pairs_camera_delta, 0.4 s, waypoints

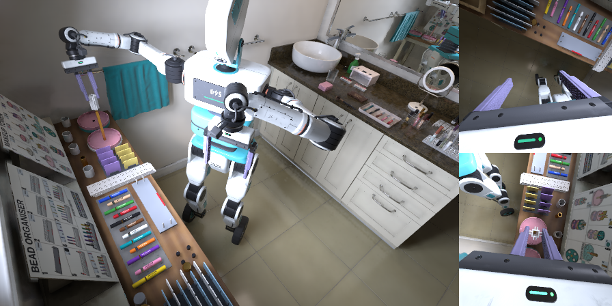R -626 -256 1180, 12 88 46, -77 37 -51, 33. L -10 43 844, -10 72 68, -91 -34 22, 128. Base. Camera 961, 10 -72 -68

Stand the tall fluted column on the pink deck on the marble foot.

R: position x=-15 y=+98 z=+94 rotation rx=+0.1 ry=-0.6 rz=-0.5 grip=-33 | L: position x=+0 y=+0 z=+0 | base forward=+0 left=+0 turn_left=+0.0
